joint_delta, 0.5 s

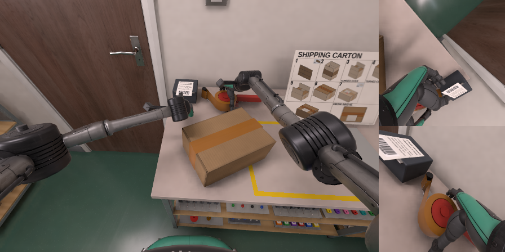R joints 64 8 -32 29 34 -47 -2, 721 -184 852, 1 1 -100, 99 16 2, 96, tips 15 -33 109, 21 127 110, 4 127 111, -13 127 108, -30 123 86. L joints 64 22 -82 83 -164 60 73, 646 34 922, 100 -7 -6, 6 0 100, 29, tips 15 -25 124, 21 -69 125, 4 -69 125, -12 -69 122, -28 -71 109. Torso joints 305. Base. Head 0 45. Camera 110 0 1358, 66 0 -75, 0 -100 0

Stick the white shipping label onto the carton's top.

R487522500572491454527500t500500500i500500501m500500500r500500500l500500500 L500488494471493480504501t500500500i500501500m500500500r500500500l500500500 B500500500
